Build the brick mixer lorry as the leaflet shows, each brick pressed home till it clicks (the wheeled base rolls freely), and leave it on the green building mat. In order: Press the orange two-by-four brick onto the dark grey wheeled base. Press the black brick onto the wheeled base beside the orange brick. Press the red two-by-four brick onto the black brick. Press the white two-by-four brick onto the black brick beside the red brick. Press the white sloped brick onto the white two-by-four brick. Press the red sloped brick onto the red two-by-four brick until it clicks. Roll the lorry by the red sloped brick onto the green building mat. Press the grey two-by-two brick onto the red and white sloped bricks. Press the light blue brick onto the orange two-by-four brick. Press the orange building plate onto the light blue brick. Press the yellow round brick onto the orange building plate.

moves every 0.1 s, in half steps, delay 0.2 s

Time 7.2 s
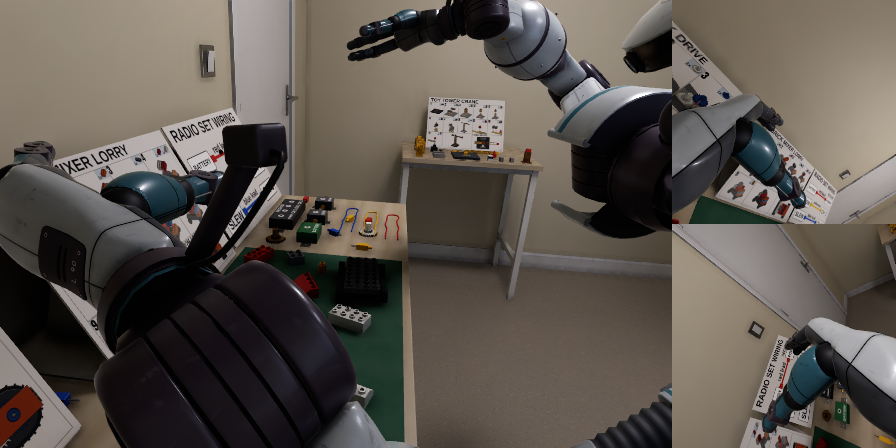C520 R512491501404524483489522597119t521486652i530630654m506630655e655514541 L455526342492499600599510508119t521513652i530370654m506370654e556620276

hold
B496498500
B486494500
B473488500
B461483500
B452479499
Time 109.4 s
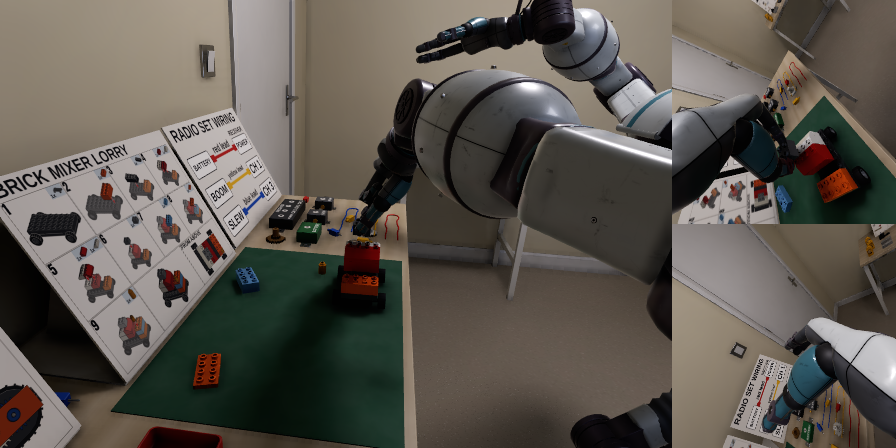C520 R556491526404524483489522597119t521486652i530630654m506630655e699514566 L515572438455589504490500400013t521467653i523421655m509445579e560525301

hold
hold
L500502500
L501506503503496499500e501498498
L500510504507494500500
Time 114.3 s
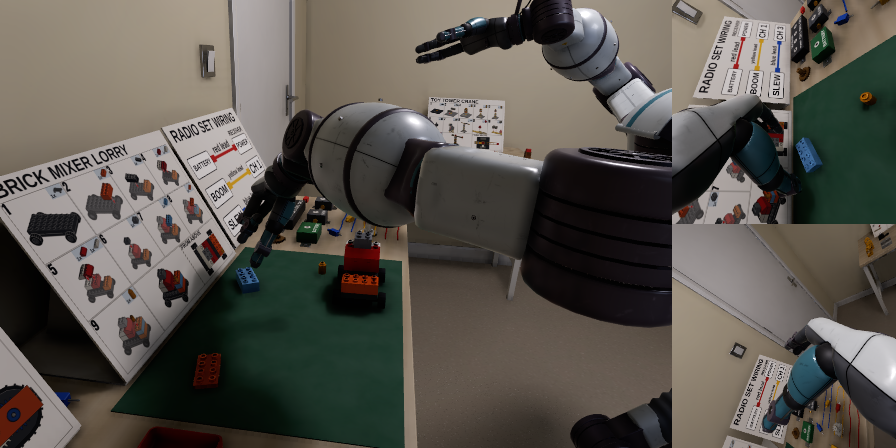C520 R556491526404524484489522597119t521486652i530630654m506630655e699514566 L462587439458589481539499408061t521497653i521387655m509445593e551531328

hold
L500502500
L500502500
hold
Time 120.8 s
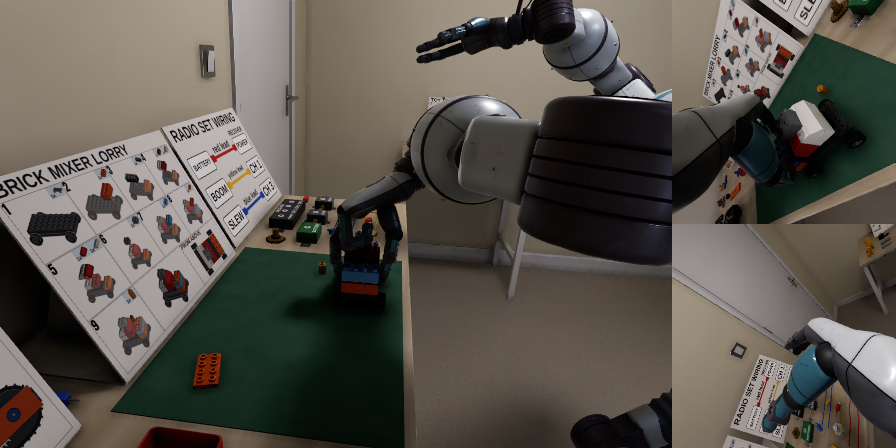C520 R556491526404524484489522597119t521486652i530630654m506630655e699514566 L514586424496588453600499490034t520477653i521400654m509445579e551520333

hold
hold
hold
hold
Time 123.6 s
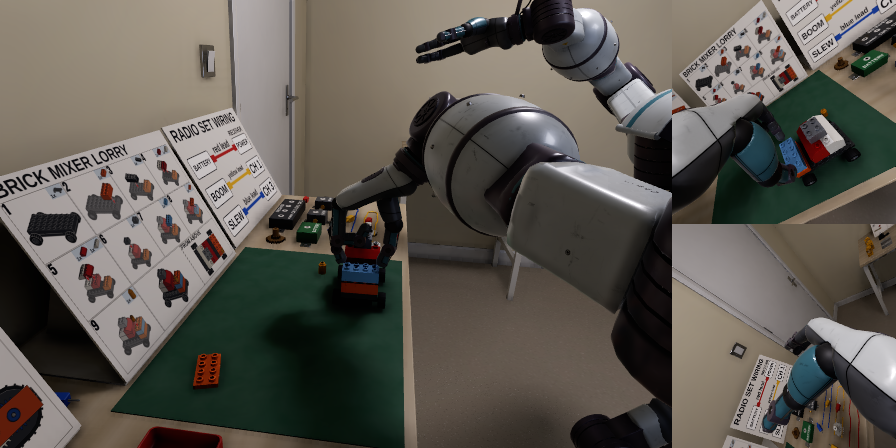C520 R556491526404524484489522597119t521486652i530630654m506630655e699514566 L513580423502600499599498484031t522477653i522407654m509446592e558531304

hold
L500500500500506500500
L500500500500512500500
L500500500502510501500
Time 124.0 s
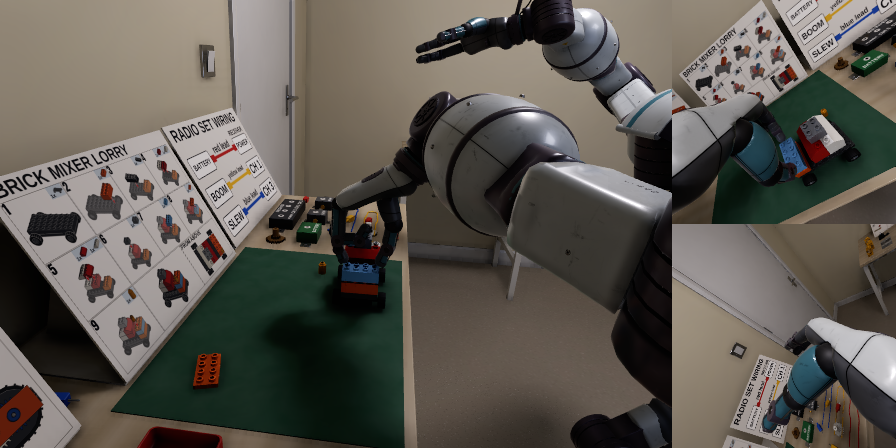C520 R556491526404524484489522597119t521486652i530630654m506630655e699514566 L513580423502600499599498483027t522475653i522410654m509446593e558531304

L500502500
L500504500
L501506503
L502510501
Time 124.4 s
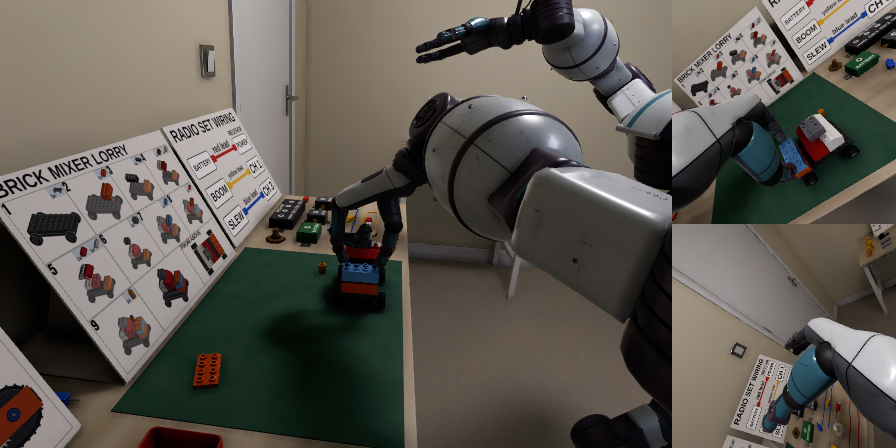C520 R556491526404524484489522597119t521486652i530630654m506630655e699514566 L513580423501600500597499477026t522475653i522410654m509446593e558532303

L500514500
L498516499
L500518500t500498500i500502500m500500499
L500524500t500495500i501506500m500500497
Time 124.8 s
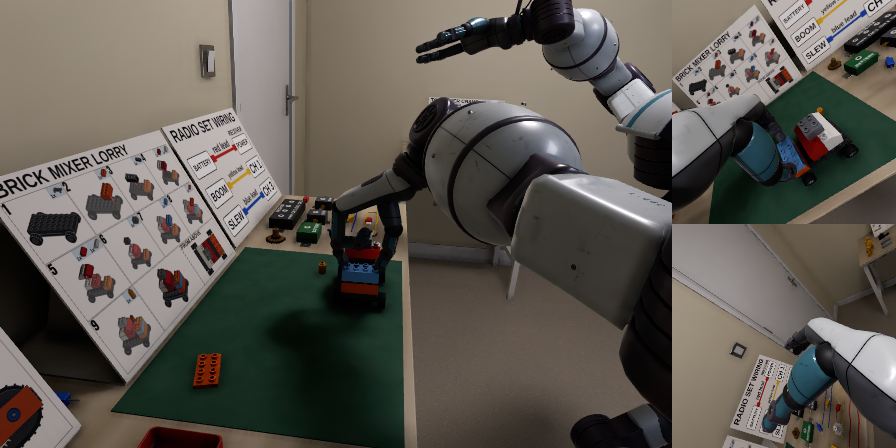C520 R556491526404524483489522597119t521486652i530630654m506630655e699514566 L513582423501600500597499477027t522475653i522409654m509446593e558534303

L498530499m500501496
L498534499m500501496e500508500
L498536499m500500496
L498532499
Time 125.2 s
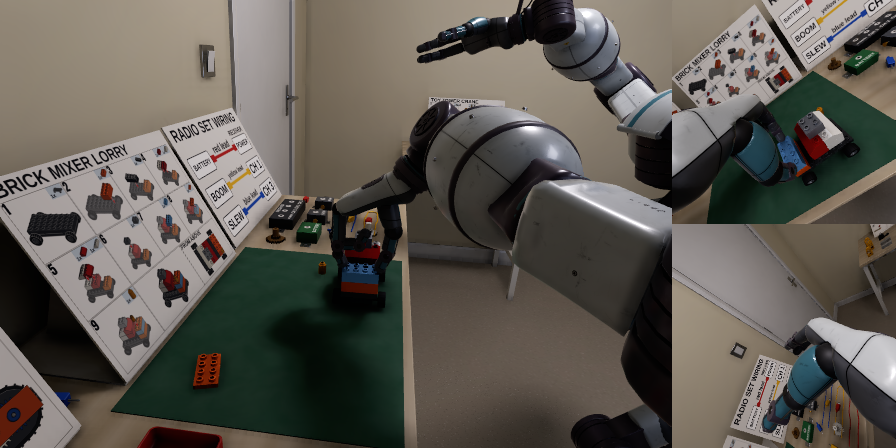C520 R557491526404524484489522597119t521486652i530630654m506630655e699514566 L513583423500600500597500478027t523476653i522410654m509447590e558534303

L499526497m500499497
L499514497m500499497
L498502499m500500497
L500502500m500499497
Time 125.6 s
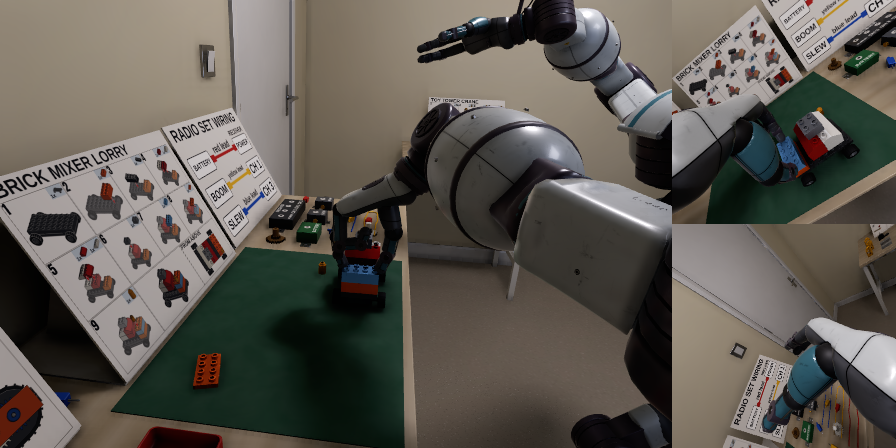C520 R556491526404524484489522597119t521486652i530630654m506630655e699514566 L513583423500600500597500478028t523476653i522410655m509446585e558534302

L500502500t499496499i500503499
Li500502499m500499500
Lt499498500i500501500m500501502
Lm500501503
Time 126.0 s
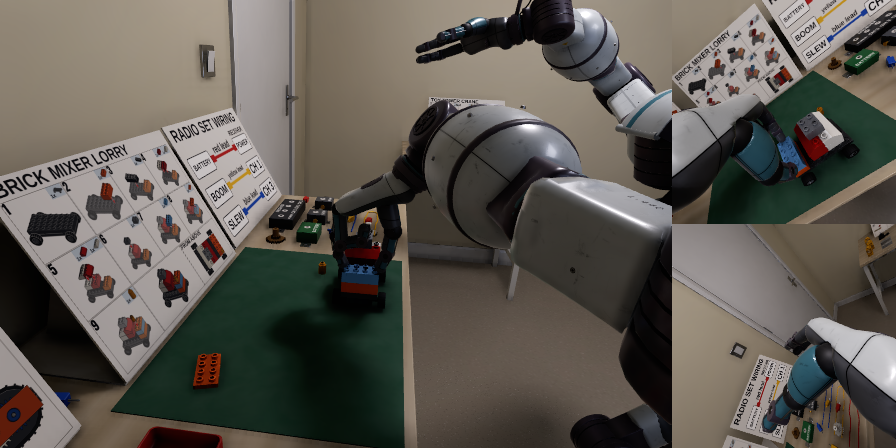C520 R556491526404524484489522597119t521486652i530630654m506630655e699514566 L513583423501600500597499478027t523475653i522411654m509445582e558534303

Lt498497500i500502500
Lt499501501i500497501m500500502
Lt498511502i499485502m500500503
Lt499525501i499469500m500500505
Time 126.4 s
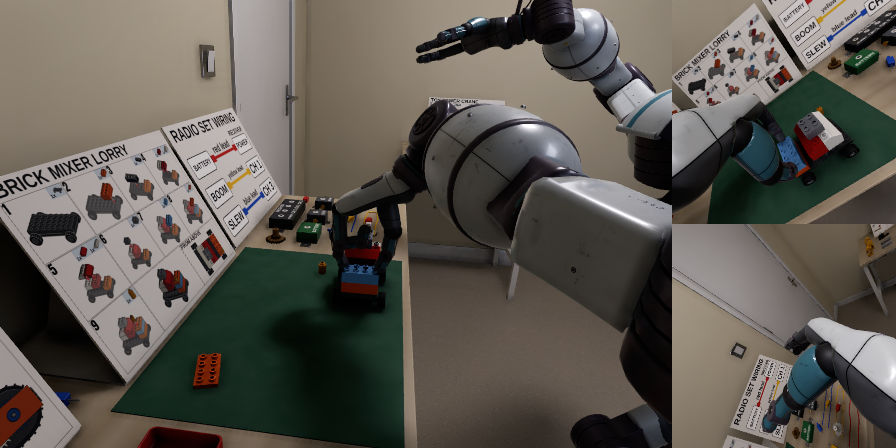C520 R556491526404524484489522597119t521486652i530630654m506630655e699514566 L513583423501600500597499478027t523475653i522410655m509446585e558534303

Lt500529499i500468497m500500506
Lt500526497i501481497
Lt500516497i501490498
hold
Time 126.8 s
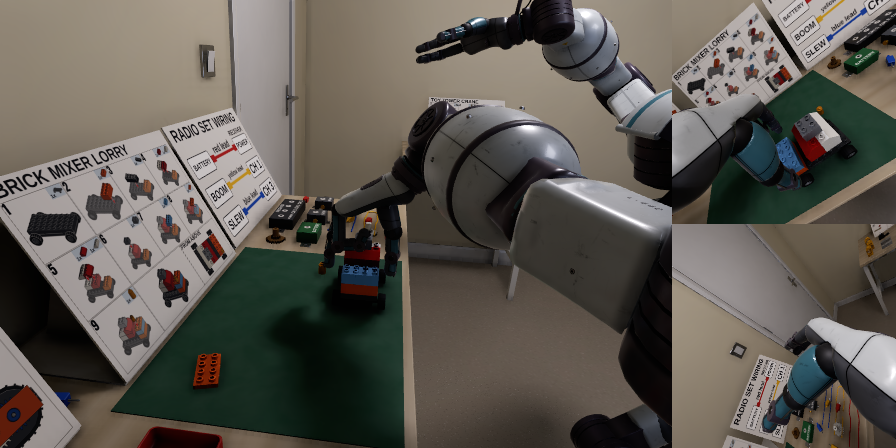C520 R556491526404524484489522597119t521486652i530630654m506630655e699514566 L513583423501600500597499477076t522506654i521375654m509446592e558534303

hold
L500496500t500495501i500502500
L500488500t500491501i500504501
L500472500t500489501i500506501
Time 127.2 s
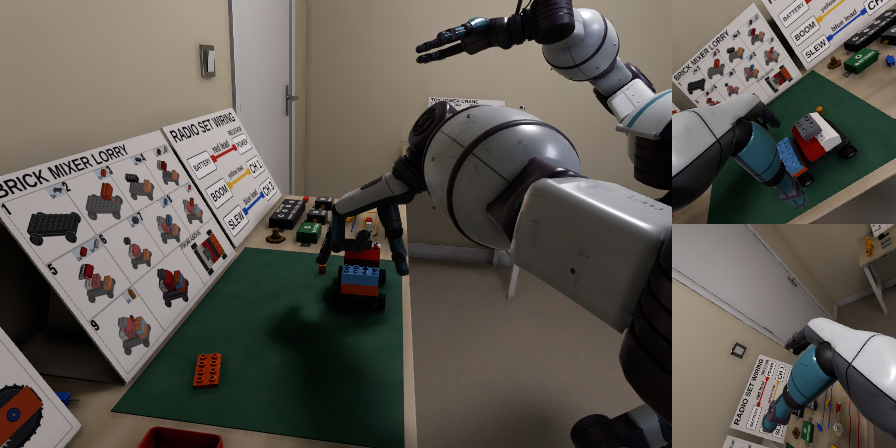C520 R556491526404524484489522597119t521486652i530630654m506630655e699514566 L513583423501600500597499477082t522512652i522374654m509446592e558534303

L494462494500502500500t500490500i500506500
L470468473500512500500t499490500i499506499e513482473
L444480449500522500500t499490500i499503498e524494451
L429490435500532500500t500490499e528506444
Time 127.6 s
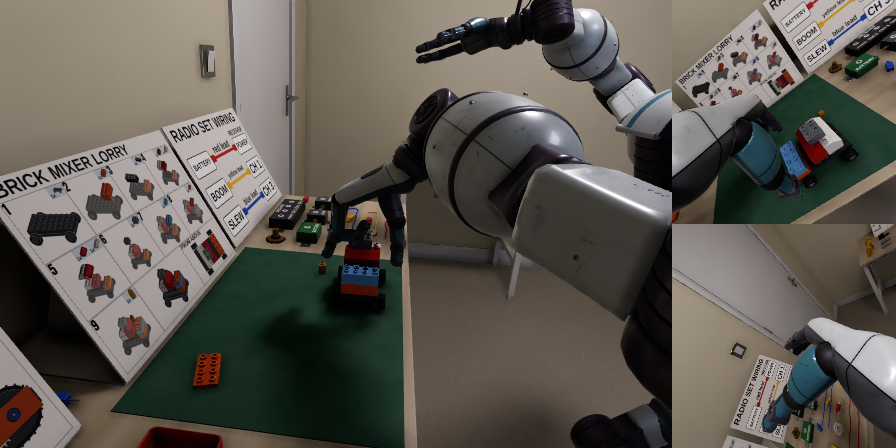C520 R556491526404524483489522597119t521486652i530630654m506630655e699514566 L510576421501600499596499474061t522498653i522386657m509446592e559530300

L427500434503542499500t501490495i500503499e529520443
L427500434503546499500t501492493i500507500e526522452
L427500434500546500500t500497495i500510496e520522465
L426500436500546500500i501510491e515520479
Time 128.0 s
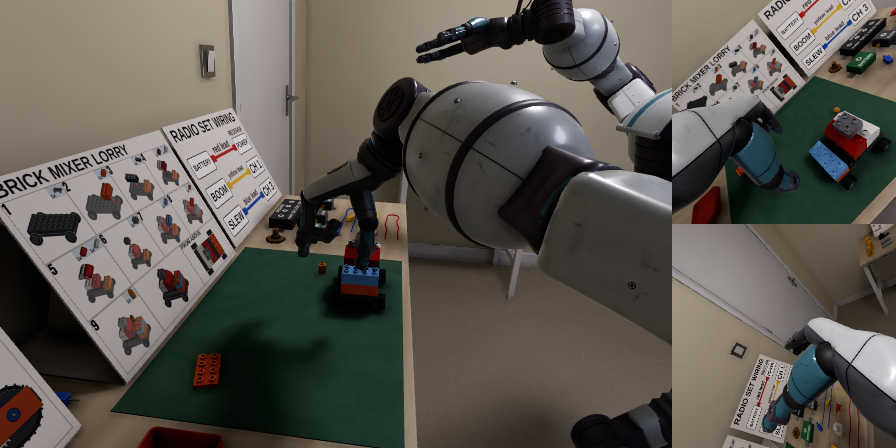C520 R556491526404524483489522597119t521486652i530630654m506630655e699515566 L495575407501600499585499447045t522485649i521392655m509446592e565533289

L428502437503544499500t500499497i500503495
L427504434502544501500t500498497i500500499
L427506434500546500500t498499499i500500498
L430514438500546500500t498500500
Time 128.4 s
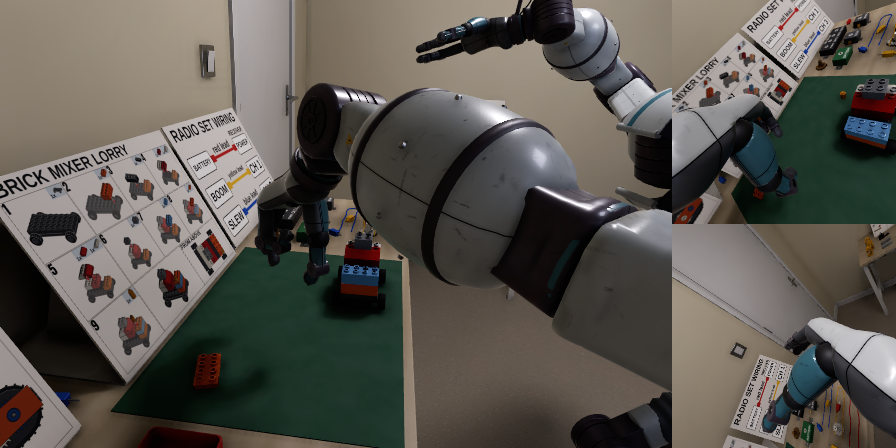C520 R556491526404524484489522597119t521486652i530630654m506630655e699514566 L481575395501600500565499424040t522483645i522400648m509446592e566538288

L432522442500544500500t501500500
L440540448497542501500
L449550456497540501500
L466564471497528501500e480520542
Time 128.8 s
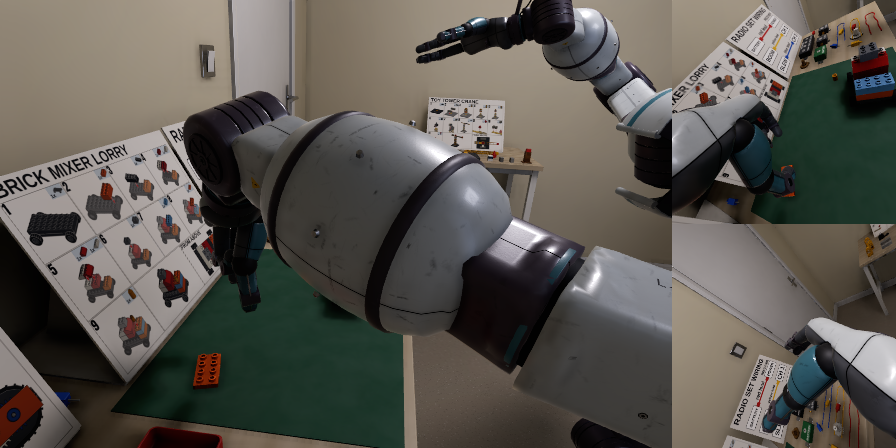C520 R556491526404524484489522597119t521486652i530630654m506630655e699514566 L465579382501600500536500407039t521483645i522401646m509446592e561544296

L480566483499516502500e489520523
L492554493499508502500
L498536499
L500520500
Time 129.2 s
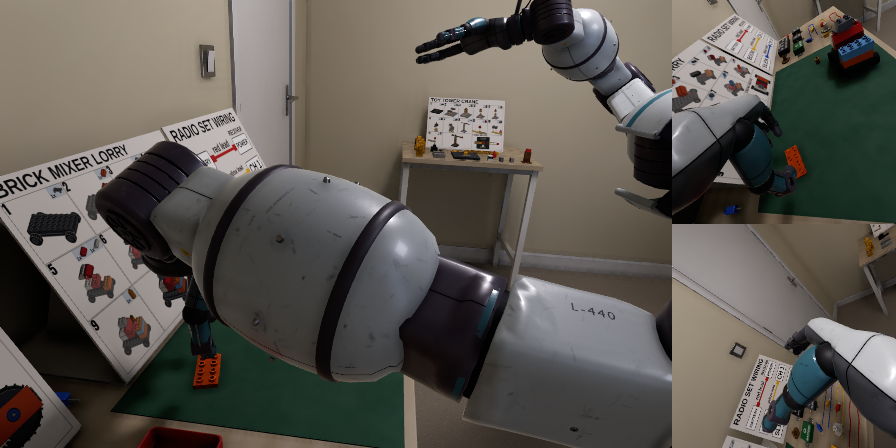C520 R556491526404524484489522597119t521486652i530630654m506630655e699514566 L459593376501600500517500401039t522482645i522401646m509446592e559549303

L500508500
hold
hold
hold
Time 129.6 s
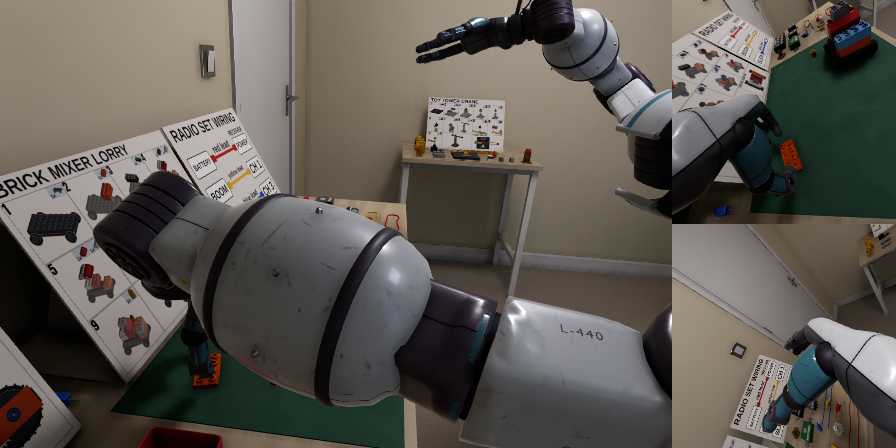C520 R556491526404524484489522597119t521486652i530630654m506630655e699514566 L459596376500600500517500401039t522482645i522401646m509446592e559550303

L500510500
L500518500
L498522499
L498518499
L500516500
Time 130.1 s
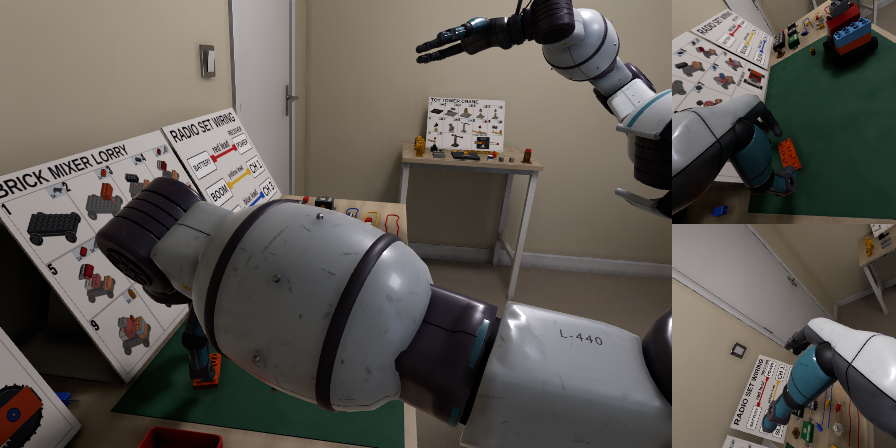C520 R556491526404524484489522597119t521486652i530630654m506630655e699514566 L459598376500600500517500401039t522482645i522401646m509446592e559552303

L500514500499498502500
L500512500
L501508498
hold
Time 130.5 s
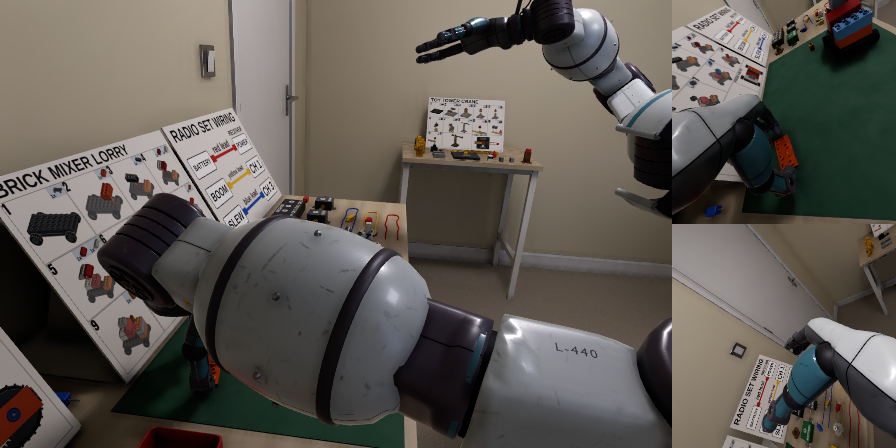C520 R556491526404524483489522597119t521486652i530630654m506630655e699514566 L458602376500600499518500402039t522482645i522401646m509446592e560554303

hold
L500508500t501499497i501502497
L500510500t501496492i502505492
L500510500t501496492i502505492
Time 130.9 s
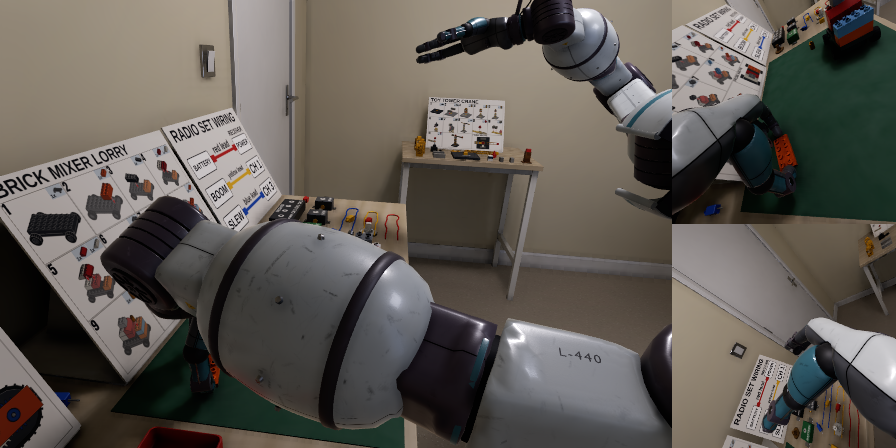C520 R556491526404524483489522597119t521486652i530630654m506630655e699514566 L458603376500600500518500402037t523481642i523402644m509446592e560554303

L500506500t500499501i500501501
Lt499498504i499502504m500500497
L500502500t500498504m500501496
L498500499t501496498i501504498m500500496
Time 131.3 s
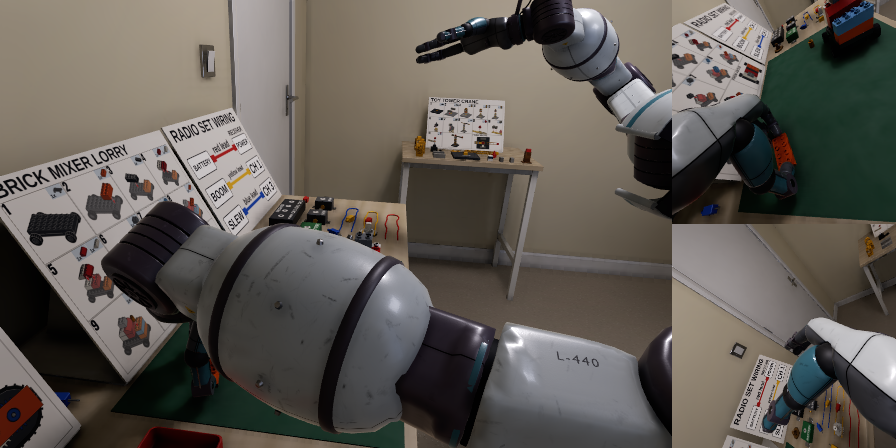C520 R556491526404524484489522597119t521486652i530630654m506630655e699514566 L459603376500600499518500402034t523479640i523404642m509446592e560554303

L498494499m500500496
L500480500m500500496
L502464501m500500496e497476498
L506440506500492500500e500466488
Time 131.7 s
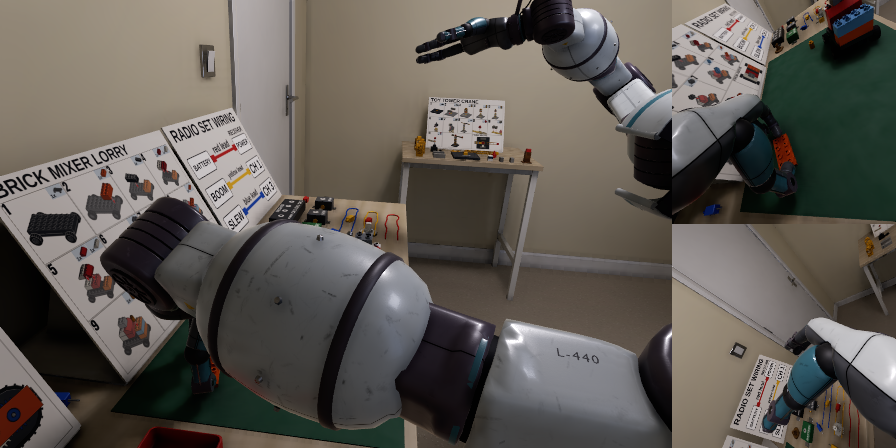C520 R556491526404524484489522597119t521486652i530630654m506630655e699514566 L458600376500600499518499402032t524478639i524406640m509446585e560553303

L515424514501482498500m500500497e509464473
L530426524501470498500e515464458
L541434533500460500500i500503499m500499498
L553448545500456500500
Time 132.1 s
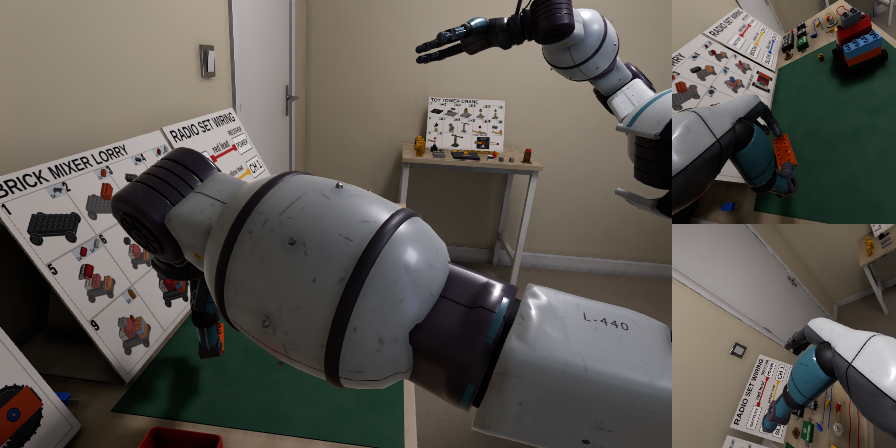C520 R556491526404524483489522597119t521486652i530630654m506630655e699514566 L463585380501600499535499406032t524478639i524406640m509446582e561546297

L560462552502456501500
L562474557502456501500
L563484558503456499500e513468478
L565490559503456499500
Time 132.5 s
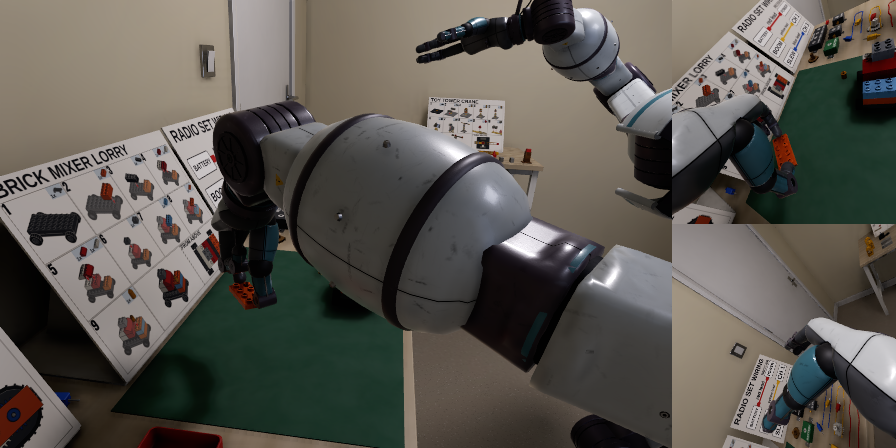C520 R556491526404524483489522597119t521486652i530630654m506630655e699514566 L474578389500600499561499421033t524479639i523406640m509445581e566539288

L566496557501456498500
L568498558501456498500
L567500560500456500500
L565500559500456500500e481474533
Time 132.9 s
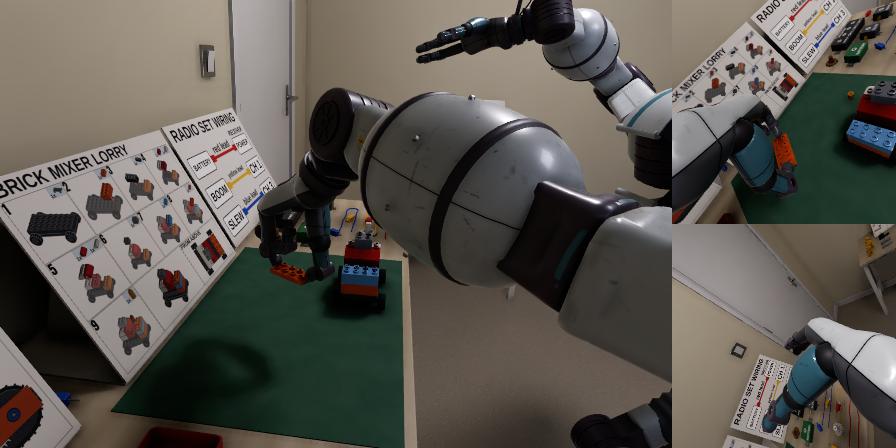C520 R556491526404524483489522597119t521486652i530630654m506630655e699514566 L491576403501600500586499449033t524479639i523406640m509445581e566533288

L565500559500456500500
L563500555498460499500
L559500553498464499500
L551508548498474499500e476488553
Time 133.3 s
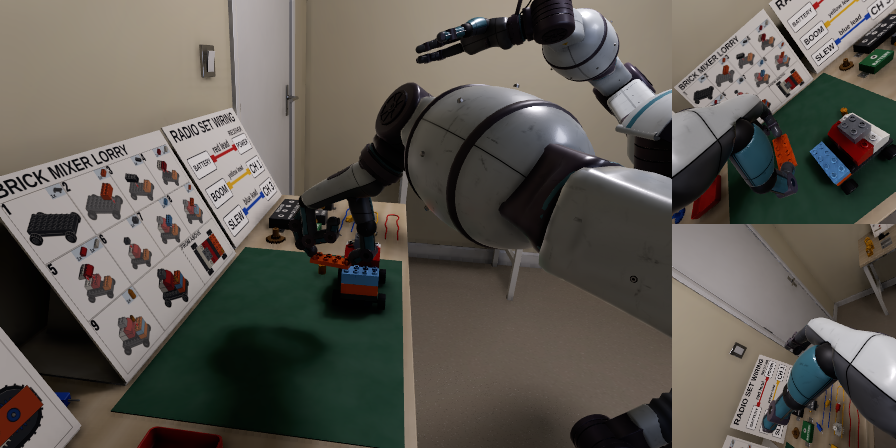C520 R556491526404524484489522597119t521486652i530630654m506630655e699514566 L505576415501600500598499478033t524479639i523406640m509445581e561529296

L541518540498486499500e481496544
L526524522499494497500e489504526
L511526509
L500516500
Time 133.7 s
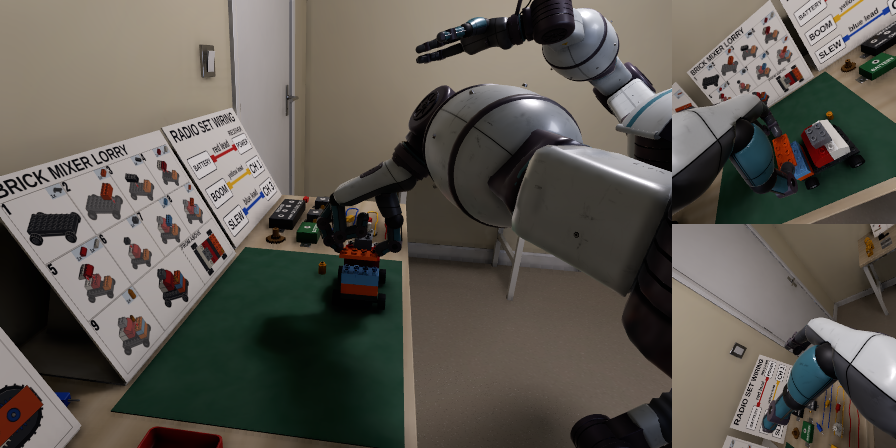C520 R556491526404524484489522597119t521486652i530630654m506630655e699514566 L513579422501600500599499488033t524479639i523406640m509445581e558528305

L500508500500500500500
hold
hold
hold
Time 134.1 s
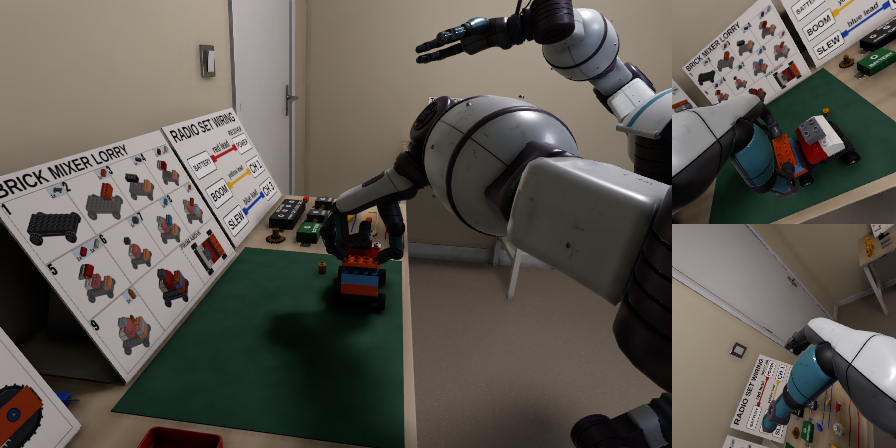C520 R556491526404524484489522597119t521486652i530630654m506630655e699514566 L513582423501600500599499488033t524479639i523406640m509445581e558529305

hold
L499502497503500499500
L499504497507500500500
L499506497510500499500
L499506497510500499500
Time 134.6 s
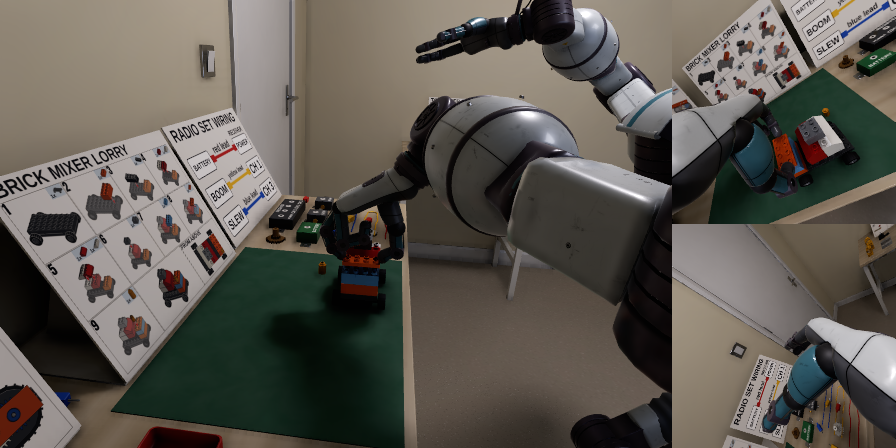C520 R556491526404524483489522597119t521486652i530630654m506630655e699514566 L513582422502600502599498488033t524479639i523406640m509445581e558531303

L499506497509500501500
L498506499509498501500
L498506499
hold
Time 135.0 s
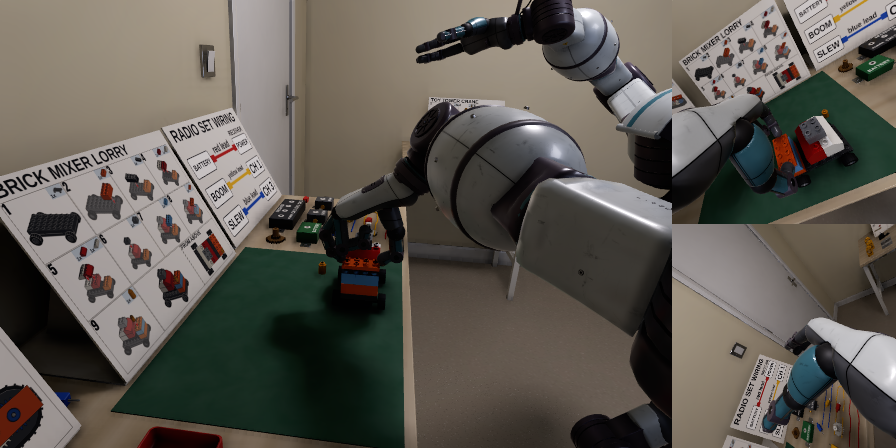C520 R556491526404524483489522597119t521486652i530630654m506630655e699514566 L513583422502600509599499489033t524479639i523406640m509445581e559534300

L500504500
L500506500
L500508500
L500510500
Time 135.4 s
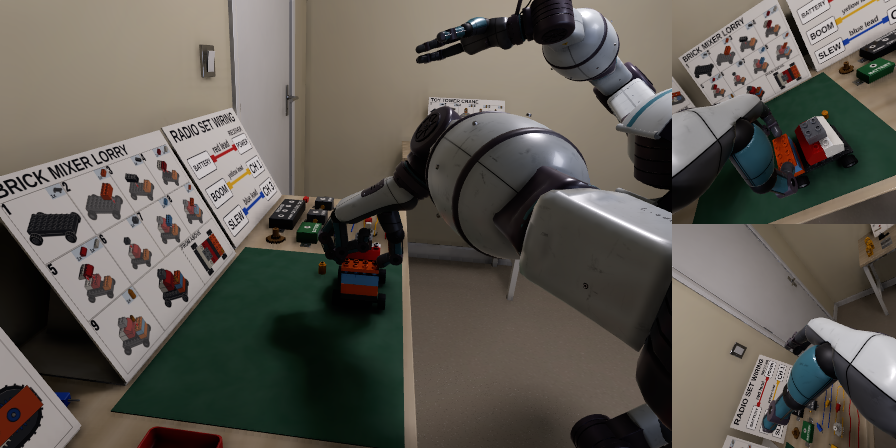C520 R556491526404524483489522597119t521486652i530630654m506630655e699514566 L513584422502600510599499489033t524479639i523406640m509445581e560535300

L500514500
L500516500
hold
hold
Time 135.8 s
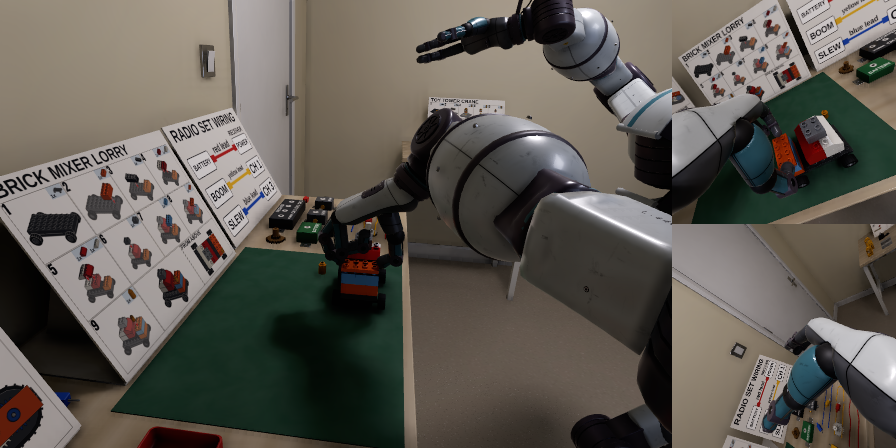C520 R556491526404524484489522597119t521486652i530630654m506630655e699514566 L513584422502599510599499489033t524479638i524405640m509445581e560536300

hold
L500506500
L500498500
L502496501e500490500
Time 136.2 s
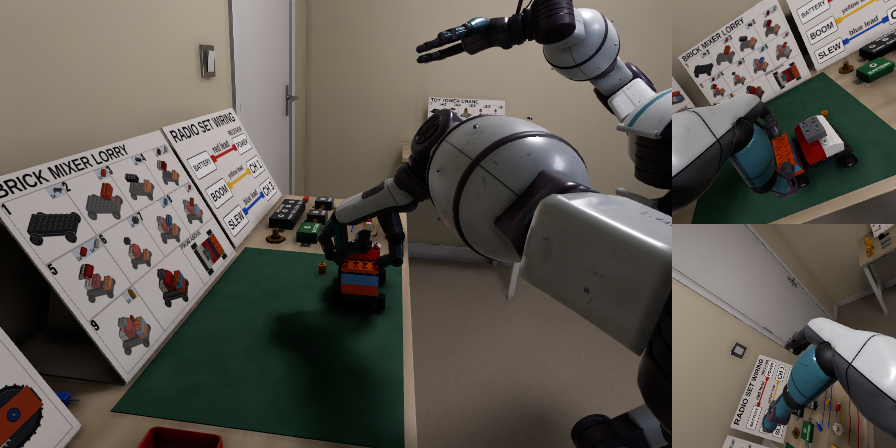C520 R556491526404524484489522597119t521486652i530630654m506630655e699514566 L513584422502599510599499489033t524478638i523405640m509445581e560536300

hold
L502500501
L500504500
L500506500
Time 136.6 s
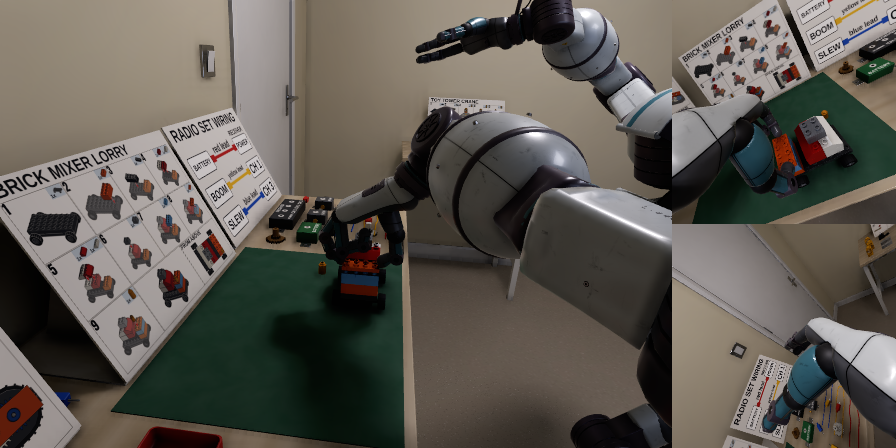C520 R556491526404524484489522597119t521486652i530630654m506630655e699514566 L513584422502600510599499489033t524478639i523406640m509445581e560535300

L500506500
L500508500
L500512500
L500514500
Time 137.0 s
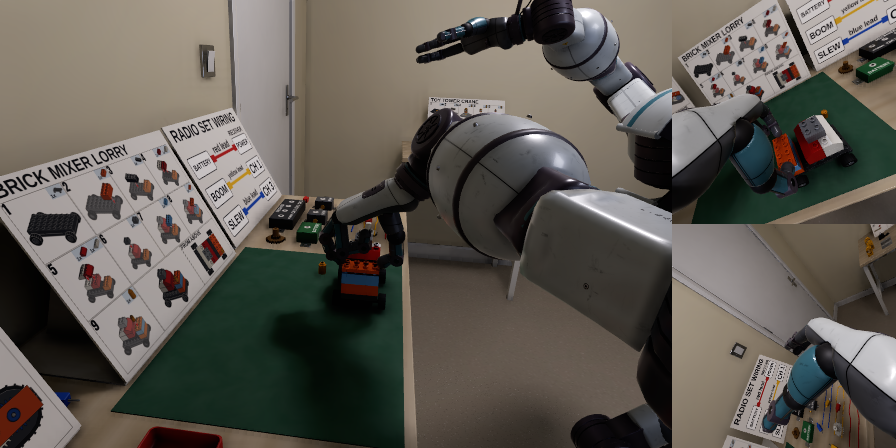C520 R556491526404524484489522597119t521486652i530630654m506630655e699514566 L513584422502600510599499489033t524478639i523405640m509445581e560535300

L500518500
hold
hold
hold
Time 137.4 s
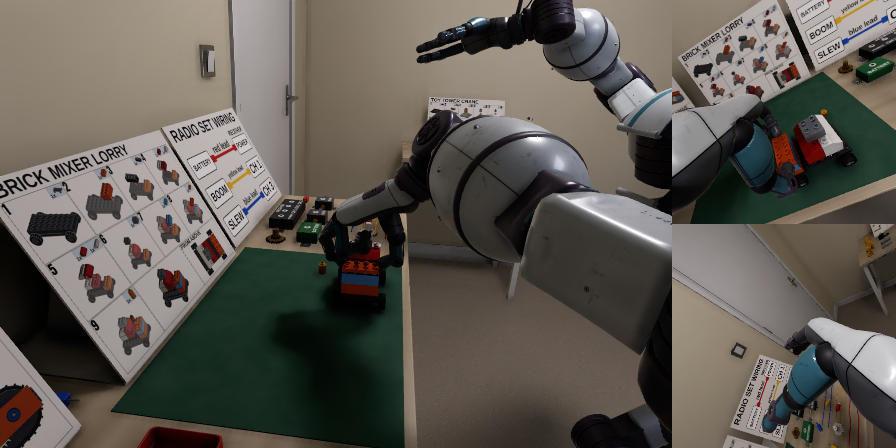C520 R556491526404524484489522597119t521486652i530630654m506630655e699514566 L513585422502599510599499489033t524479638i524405639m509445581e560536300

hold
hold
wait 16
L500518500
L500522500
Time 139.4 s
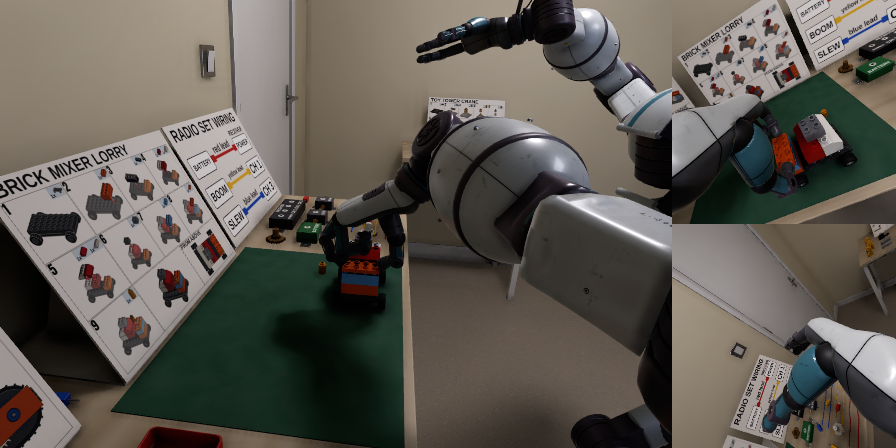C520 R556491526404524484489522597119t521486652i530630654m506630655e699514566 L513585422501599510599500489033t524479638i524405639m509445581e560536300

L500526500
L498532499
L498532499
L498534499
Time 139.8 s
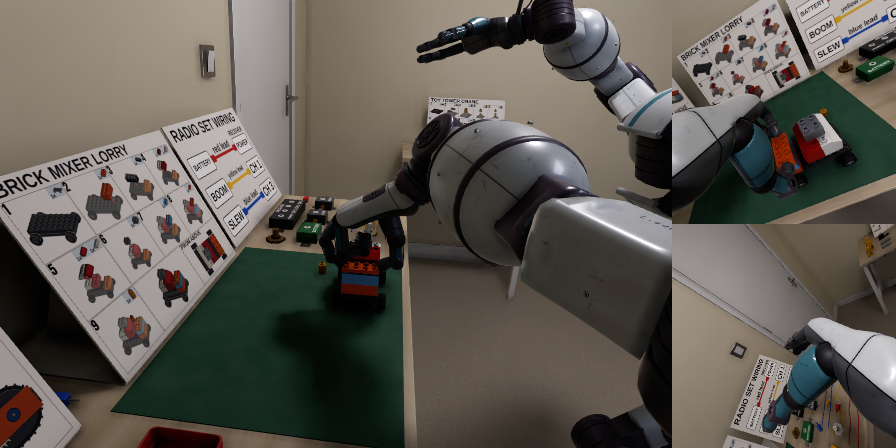C520 R557491526404524484489522597119t521486652i530630654m506630655e699514566 L513586422501599510599500489033t524479638i524405639m509445581e560537300

hold
L498532499
L498524499
L498518499
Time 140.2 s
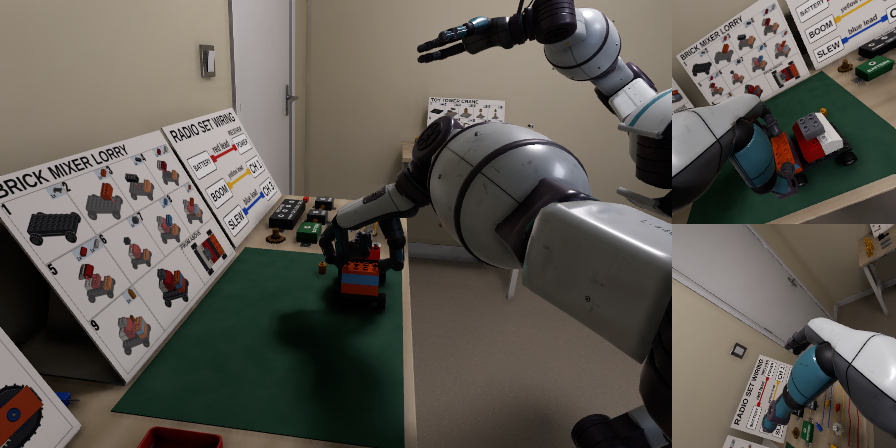C520 R557491526404524484489522597119t521486652i530630654m506630655e699514566 L513586423501599510599500489034t524479637i524405638m509445581e560537300

L498512499
L498508499e499494502
hold
L500510500
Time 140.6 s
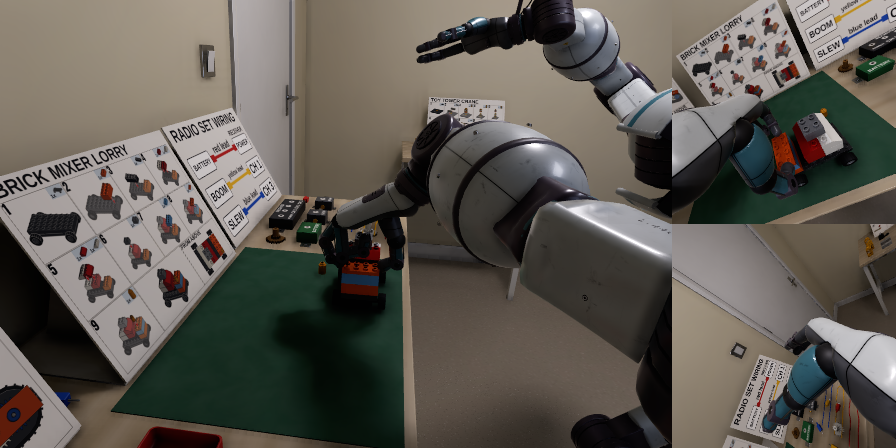C520 R556491526404524484489522597119t521486652i530630654m506630655e699514566 L513586422502599510599499489034t524480638i524405639m509445581e560536300

hold
hold
hold
Lt500496501i500502502
Lt502503507i499494509m500500501
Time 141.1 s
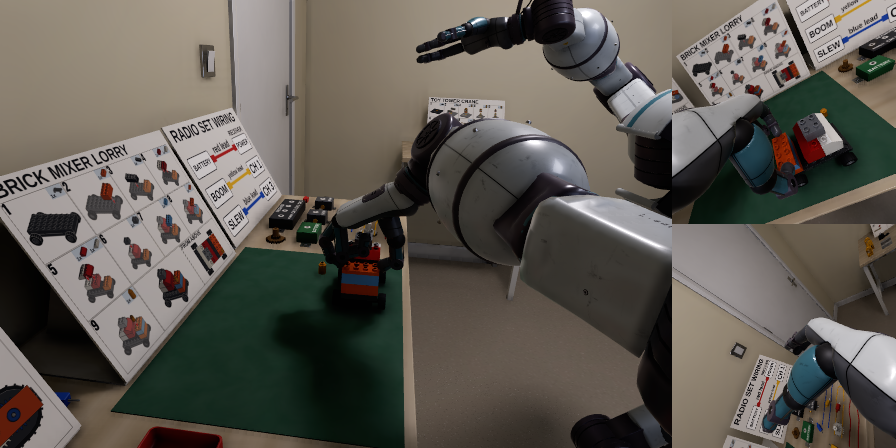C520 R556491526404524484489522597119t521486652i530630654m506630655e699514566 L513586422502599510599499489034t524479638i524405639m509445581e560536300

Lt501514513i498480514m500501505
Lt499525513i498467509m500501509
Lt496527506i500477504m500501509
Lt498519500m499500507
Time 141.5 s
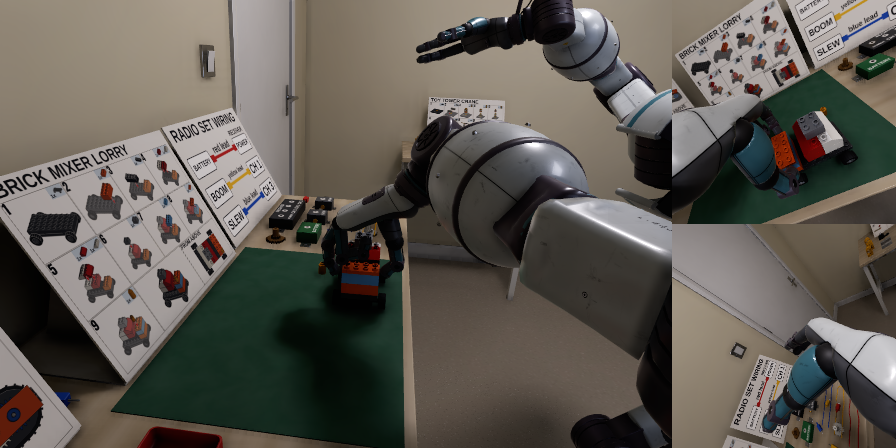C520 R556491526404524484489522597119t521486652i530630654m506630655e699514566 L513587422502600510599499489068t524500653i521376653m509446588e559536300

Lt499509499i501498500
Lt500504499i500499500m500499501
hold
hold
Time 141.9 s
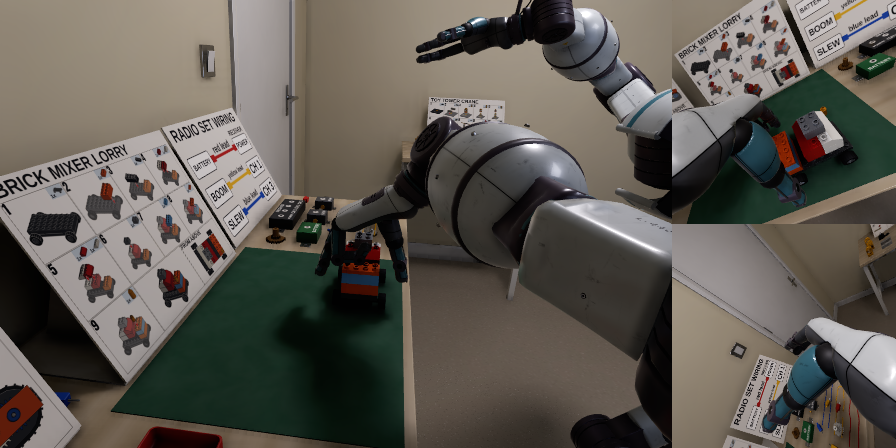C520 R556491526404524484489522597119t521486652i530630654m506630655e699514566 L513587422502600510599499489085t522514652i522371653m509446593e559536300

L500492500t500492502i500503501
L500480500t499488502i499506502
L500470500t499486501i499509502
L499464502499504502500t500488500i500510501
L494462510496518502500t500491500i500510500
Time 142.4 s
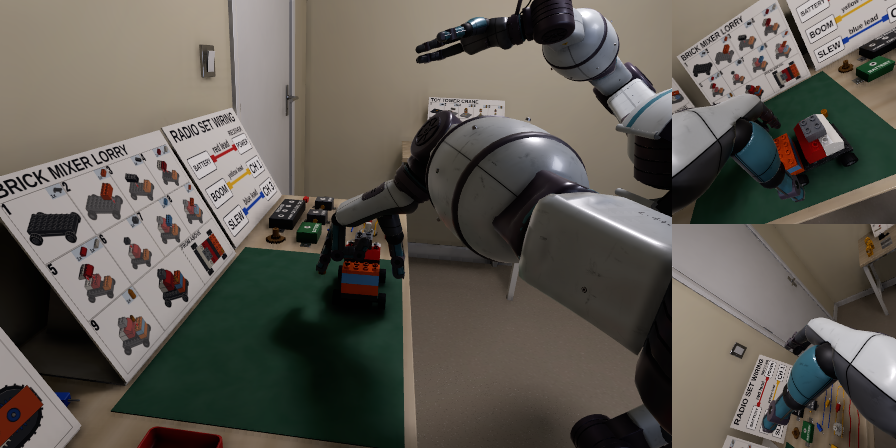C520 R556491526404524484489522597119t521486652i530630654m506630655e699514566 L513583422502600510599499489070t521502654i521378655m509446593e559535300

L491464520492532502500t500491500e497470510
L487474527489544503500t500490500i500506499e496474511
L485484530489554503500t500490500i500508500e496486511
L484492532488556505500t500491500i500510500e495494513
